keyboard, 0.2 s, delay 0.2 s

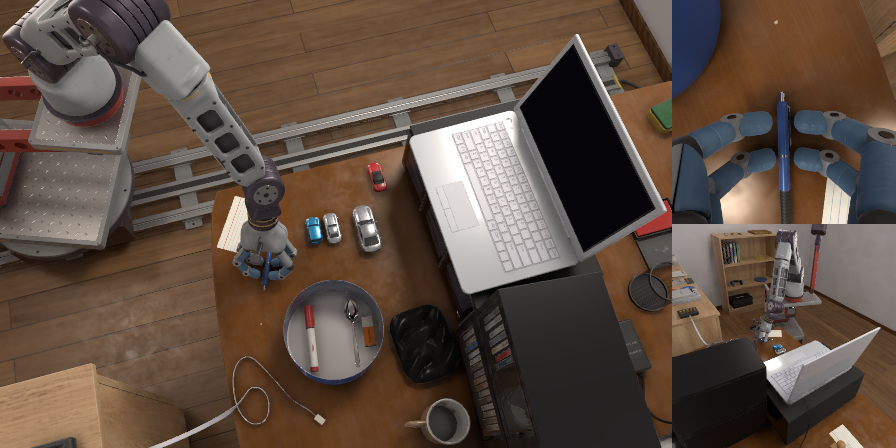R -144 1245 365, -4 91 -42, -99 1 11, 17, tips 18 -16 130, 18 16 130, -18 16 130, -18 -15 130. Base. Camera 1254, 0 93 36, 100 0 0

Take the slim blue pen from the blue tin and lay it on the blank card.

> x11 thumb 0 1 0 index 0 -2 0 middle 0 -2 0 ring 0 2 0
